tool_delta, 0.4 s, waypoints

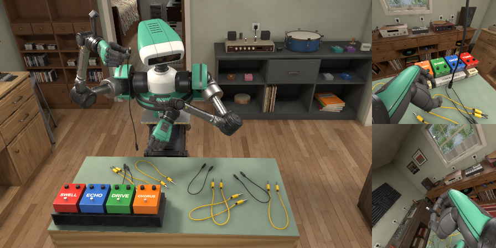R -208 363 1062, 96 26 -5, -5 0 -100, 0, tips 17 35 106, 19 55 108, 7 45 63, -10 43 56, -22 41 51. L -187 771 1067, -57 82 6, 5 -3 100, 26, tips 15 -18 124, 15 -75 125, 6 -44 74, -10 -40 66, -21 -39 59. Base. Camera 992, -2 53 85, 100 3 0

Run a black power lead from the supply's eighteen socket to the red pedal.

R500500500500500500499t501507496i501493496m500500500r500500500l501499501 L535500525500500500489t500490500i500510500m500500501r500499500l500500501 B500500500
